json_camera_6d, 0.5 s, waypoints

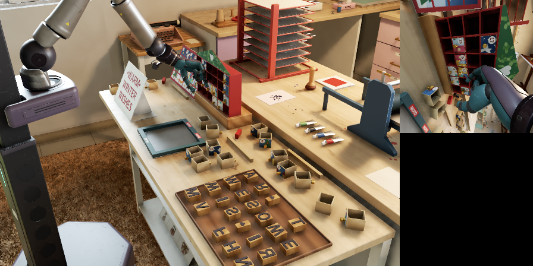R -2 -186 1640, 46 88 -12, 77 -33 55, 36, tips 15 12 125, 15 82 125, 7 44 74, -10 40 66, -21 39 60. Base. Camera 788, -3 -87 -49
{"arm": {"position": [-0.002, -0.186, 1.640], "rotation": [-0.450, 0.344, 0.824, 0.765, -0.327, 0.555], "gripper": 0.036, "thumb": [0.015, 0.012, 0.125], "index": [0.015, 0.082, 0.125], "middle": [0.007, 0.044, 0.074], "ring": [-0.010, 0.040, 0.066], "little": [-0.021, 0.039, 0.060]}, "base": [0.000, 0.000, 0.000]}

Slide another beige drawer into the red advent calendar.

{"arm": {"position": [0.011, -0.090, 1.651], "rotation": [-0.195, 0.217, 0.956, 0.959, -0.160, 0.232], "gripper": 0.036, "thumb": [0.015, 0.012, 0.125], "index": [0.015, 0.082, 0.125], "middle": [0.007, 0.043, 0.074], "ring": [-0.010, 0.040, 0.066], "little": [-0.021, 0.039, 0.060]}, "base": [0.000, 0.000, 0.000]}
